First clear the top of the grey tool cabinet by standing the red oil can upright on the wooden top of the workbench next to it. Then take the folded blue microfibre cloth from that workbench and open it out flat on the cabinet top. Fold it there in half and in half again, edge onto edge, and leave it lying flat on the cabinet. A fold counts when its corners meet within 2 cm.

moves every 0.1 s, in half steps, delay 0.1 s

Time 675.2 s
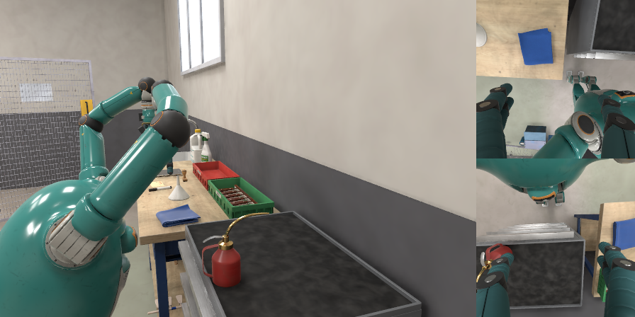C512 R441561520500600501469499595126t500425646i512574647m488574647e460526451 L411557588500600500531500405126t500575645i512426647m488426647e346535599

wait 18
R504500496t500501500i500499500m500499500 L505504498499500497500t500499500i500501500m500501500
R521500470500504496500t500509500i500491500m500491500 L529520487494500486500t500491500i500509500m500509500
R542498443501510489500t500512500i500488500m500488500 L552538477488500474500t500488500i500512500m500512500
R551496429502512487500t500511500i500489500m500489500 L563546471484500470500t500489500i500511500m500511500
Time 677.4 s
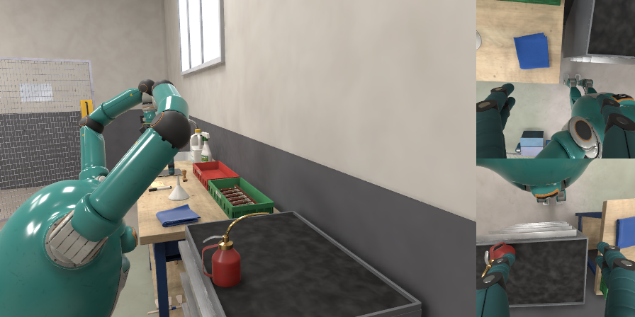C512 R445561515503600501471500596121t500430646i512568647m488568647e461526448 L415560586507600496531494405122t500570646i512431647m488431647e346536600

R551498429502512487500t500508499i500490499m500490499e508502426 L564546469483500467500t500491500i500511500m500511500
R551498434502512487500t500507500i500489500m500489500e504504428 L563546471483500467500t500493500i500511500m500511500
R550496431500512487500t500506500i500489500m500489500e502508429 L563546469483498467500t500494500i500511500m500511500
R553498430500512487500t500506500i500488500m500488500e503512432 L562540461483498467500t500494500i500511500m500511500e523564547
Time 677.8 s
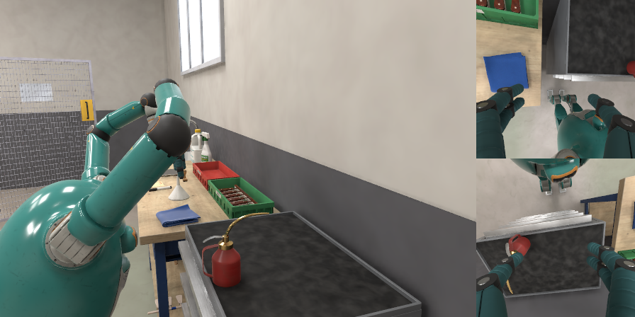C512 R458560498514599502481501598094t500442646i512553647m488553647e464527428 L432571578534593483527473408094t500558646i512447647m488447647e349550613

R553498430502512487500t500507500i500489500m500489500e500514433 L557534452485500468500t500494500i500511500m500511500e505538525
R550498431501510489500t500507500i500489500m500489500e499516435 L553526444486500466500t500493500i500509500m500509500e486510502
R547500432499510488500t500508500i500488500m500488500e496518440 L547524441487500469500t500492500i500505500m500505500e493506501
R536500451500510491500t500509500i500488500m500488500 L533516452t500491500i500503500m500503500e551542532
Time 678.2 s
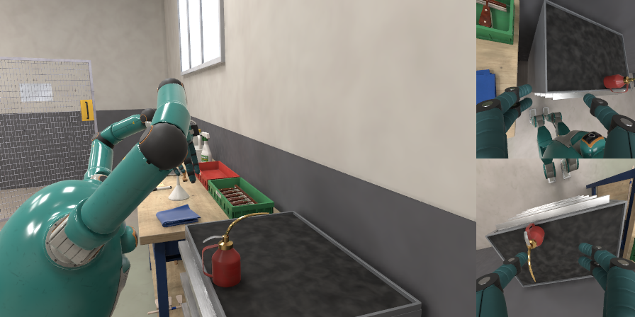C512 R469560483523597501489501599073t500450646i512540647m488540647e464531413 L444578566555579473519457411076t500550646i512457647m488457647e350556616

R525502468499506493500t500509500i500488500m500488500 L523510467t500498500i500501500m500501500e612576553
R522502478500504496500t500509500i500488500m500488500 L522506478t500496499i500507499m500507499e624572539
R521502477500504496500t500509500i500489500m500489500 L520502472504500502500t500500499i500501500m500501500e610542517
R519502471500504496500t500512500i500494500m500494500 L518504469504498504500t500496500e590518502
